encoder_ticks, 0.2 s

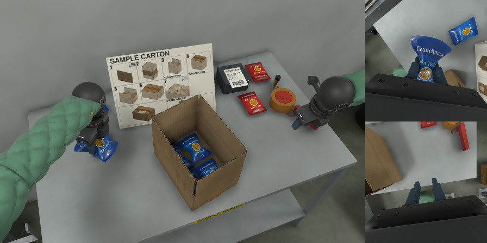R joints 90 54 -110 125 -117 70 78, 661 -217 282, 26 0 -97, 0 -100 0, 31. L joints 89 49 -109 85 -94 77 85, 852 409 245, -5 12 -99, 73 -67 -12, 31. Torso joints 860. Base. Camera 240 385 1110, 55 -25 -80, -39 -92 2
3076,2662,792,3466,713,2839,2931,31,3056,2608,812,3017,983,2919,3010,31,860,0,0,2048

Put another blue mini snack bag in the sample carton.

3075,2662,791,3466,713,2839,2931,31,3072,2598,814,3064,980,2950,2990,28,860,0,0,2048
